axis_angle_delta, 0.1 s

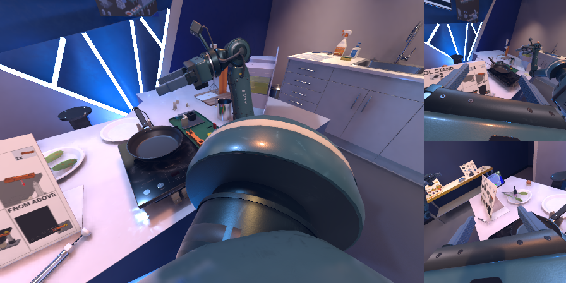R 334 -410 363, 75 58 -30, 58 -81 -10, 94. L 471 197 422, 19 -98 -7, -98 -19 -4, 110. Base. Head -68 38. Camera 62 -80 496, 30 -73 -62, -93 -37 0

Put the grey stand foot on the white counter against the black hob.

right position: 2.0 -5.3 -3.9; rotation: -0.22 0.67 -0.71 10.6; gripper: 8.9
left position: 0.0 0.0 0.0
base: 0.0 0.0 0.0
